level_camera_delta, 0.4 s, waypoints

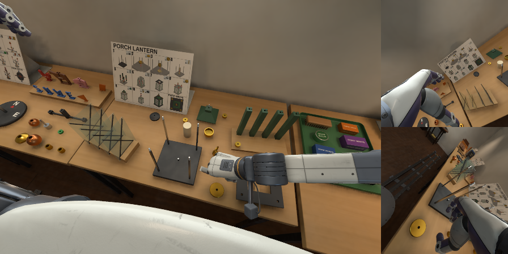R 95 572 192, 7 99 15, -94 2 33, 37, tips 15 11 112, 15 82 113, 6 44 74, -10 40 66, -21 39 59. L -398 186 342, 0 100 0, -24 0 -97, 96, tips 15 12 123, 21 -106 124, 4 -106 125, -13 -107 122, -28 -104 102. Base. Head 14 55. Camera 1454, 0 82 57, 100 0 0

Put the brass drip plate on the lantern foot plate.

R510608479502471500500t500500500i500500500m500500500r500500500l499500500 L500500500 B500500500
